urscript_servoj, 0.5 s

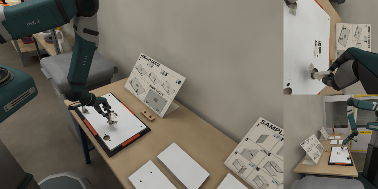R joints 43 65 135 -65 -55, 328 -275 928, -9 -58 -81, 100 -3 -9, 2, tips 16 35 124, 16 59 125, 7 45 63. Torso joints 868. Base. Camera -227 -545 1562, 77 14 -62, 26 -96 10
servoj([0.7485, 1.1306, 2.3548, -1.1411, -0.9565])
rq_move(250)
set_thumb([0.016, 0.035, 0.124])
set_index([0.016, 0.059, 0.125])
set_middle([0.007, 0.045, 0.063])
set_torso([0.868])
set_base([0.000, 0.000, 0.0000])

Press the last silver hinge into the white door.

servoj([0.9511, 1.3189, 2.4223, -1.5740, -0.5182])
rq_move(255)
set_thumb([0.017, 0.046, 0.120])
set_index([0.018, 0.047, 0.121])
set_middle([0.007, 0.044, 0.063])
set_base([0.000, 0.000, -0.0001])
